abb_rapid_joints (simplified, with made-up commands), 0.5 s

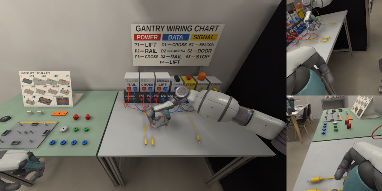R joints 85 47 -74 97 118 -69 -24, 592 -89 76, -56 16 -81, 29 96 0, 12, tips 24 36 133, 26 81 135, 9 54 93. L joints 105 115 -96 134 122 -61 -49, 301 409 144, -22 -14 -97, -51 86 0, 12, tips 24 -35 133, 26 -81 136, 9 -54 93. Torso joints 477. Base. Head 0 37. Camera 205 0 603, 80 0 -60, 0 -100 0
T_ROB_R: MoveAbsJ [85.4,47.3,-73.8,96.5,118.3,-69.0,-24.4], v10, fine, tool0;
T_ROB_R: g_MoveTo 11.6;
T_ROB_R: Set_thumb [23.8,35.5,132.9];
T_ROB_R: Set_index [25.9,80.8,135.1];
T_ROB_R: Set_middle [8.5,54.2,93.0];
T_ROB_L: MoveAbsJ [105.0,115.0,-96.4,134.1,121.5,-60.7,-49.2], v10, fine, tool0;
T_ROB_L: g_MoveTo 11.9;
T_ROB_L: Set_thumb [24.2,-35.2,133.5];
T_ROB_L: Set_index [26.0,-81.2,135.5];
T_ROB_L: Set_middle [8.8,-54.0,92.7];
Set_torso [476.8];
Set_base [0.0,0.0,0.0];
Set_head [0.0,37.1];

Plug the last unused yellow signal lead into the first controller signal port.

T_ROB_R: MoveAbsJ [84.9,39.9,-76.4,91.3,119.1,-79.0,-35.2], v150, fine, tool0;
T_ROB_R: g_MoveTo 11.5;
T_ROB_R: Set_thumb [24.5,35.4,133.7];
T_ROB_R: Set_index [26.4,81.1,135.5];
T_ROB_R: Set_middle [8.5,54.5,92.5];
T_ROB_L: MoveAbsJ [105.0,115.0,-96.4,134.1,121.7,-60.7,-49.3], v10, fine, tool0;
T_ROB_L: Set_thumb [24.1,-35.3,133.5];
T_ROB_L: Set_middle [8.8,-54.0,92.8];
Set_base [0.1,0.0,0.0];
Set_head [-0.2,37.1];
